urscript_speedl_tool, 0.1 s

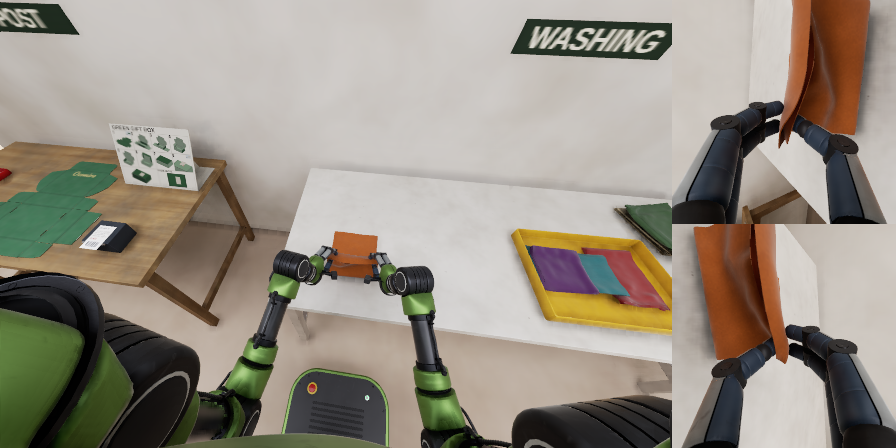R 133 719 398, -26 48 84, 7 -86 51, 1, tips 0 -8 145, 12 9 146, -12 10 146. L -14 719 418, 48 48 73, -7 86 -51, 1, tips 0 9 144, 12 -9 146, -12 -9 145. Base. Head 8 52. Camera 861, 0 79 61, 100 0 0

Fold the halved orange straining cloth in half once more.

speedl(in_tool([-0.019, 0.026, 0.054, 0.05, 0.01, 0.03]), a=5) # right
rq_move(255) # right
set_thumb([0.000, 0.000, 0.000]) # right
set_index([0.000, 0.000, 0.000]) # right
set_middle([0.000, 0.000, 0.000]) # right
speedl(in_tool([-0.024, -0.029, 0.053, -0.03, 0.00, -0.02]), a=5) # left
rq_move(255) # left
set_thumb([0.000, 0.000, 0.000]) # left
set_index([0.000, 0.000, 0.000]) # left
set_middle([0.000, 0.000, 0.000]) # left
set_base([0.000, 0.000, 0.00])
set_head([0.00, 0.00])
